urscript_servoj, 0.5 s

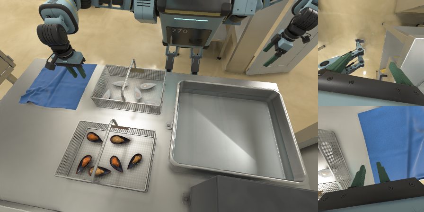R joints -20 121 48 77 110 -88 8, 543 -494 975, 0 0 -100, 5 -100 0, 33. L joints 76 121 -43 135 -58 77 -82, 265 419 955, -4 -21 -98, 98 -19 0, 110. Torso joints 351. Camera 987 -38 1514, -52 -9 -85, -15 99 -1
servoj([-0.3544, 2.1172, 0.8453, 1.3475, 1.9204, -1.5278, 0.1436]) # right
rq_move(179) # right
servoj([1.3285, 2.1152, -0.7550, 2.3606, -1.0100, 1.3423, -1.4335]) # left
rq_move(0) # left
set_torso([0.351])

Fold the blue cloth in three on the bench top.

servoj([-0.4184, 2.0961, 0.8185, 1.3843, 1.8983, -1.4295, 0.1554]) # right
servoj([1.3299, 2.1168, -0.7575, 2.3605, -1.0096, 1.3417, -1.4359]) # left
